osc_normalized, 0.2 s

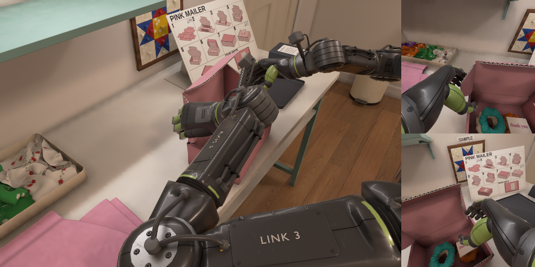R 499 -104 164, 38 58 -72, 86 -51 3, 55, tips 15 12 124, 23 81 125, 4 82 125, -13 83 121, -28 85 109. L 499 103 165, 37 -49 -79, -83 -56 -4, 57, tips 15 -11 124, 21 -82 125, 4 -82 125, -12 -82 122, -28 -85 110. Base. Camera 135 528 596, 50 -58 -64, -76 -65 0

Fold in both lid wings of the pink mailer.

[0.044, -0.098, 0.001, 0.009, 0.009, 0.054, -0.15, 0.000, 0.000, 0.000, -0.008, -0.004, 0.000, 0.000, 0.000, 0.000, 0.000, 0.000, 0.000, 0.000, 0.000, 0.000, 0.018, 0.005, 0.003, -0.043, -0.020, 0.075, -0.16, 0.000, 0.000, 0.000, -0.001, 0.007, 0.005, 0.000, 0.000, 0.000, 0.000, 0.000, 0.000, 0.000, 0.000, 0.000, 0.000, 0.000, 0.000]
